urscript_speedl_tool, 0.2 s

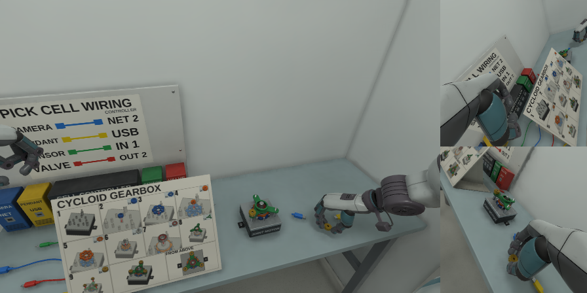R 372 637 466, 0 100 1, -69 -1 72, 16, tips 22 40 153, 34 76 154, 9 76 154. L -449 324 357, 0 100 0, -41 0 -91, 8, tips 24 -38 133, 26 -79 136, 9 -54 93. Base. Camera 1552, 0 56 83, 100 0 0

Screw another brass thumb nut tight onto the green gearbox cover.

speedl(in_tool([0.003, 0.000, -0.051, 0.03, 0.02, -0.19]), a=5) # right
rq_move(251) # right
set_thumb([0.000, 0.000, 0.000]) # right
set_index([0.000, 0.000, 0.000]) # right
set_middle([0.000, 0.000, 0.000]) # right
speedl(in_tool([0.000, 0.000, 0.000, 0.00, 0.00, 0.00]), a=5) # left
rq_move(237) # left
set_thumb([0.000, 0.000, 0.000]) # left
set_index([0.000, 0.000, 0.000]) # left
set_middle([0.000, 0.000, 0.000]) # left
set_base([0.000, 0.000, 0.00])
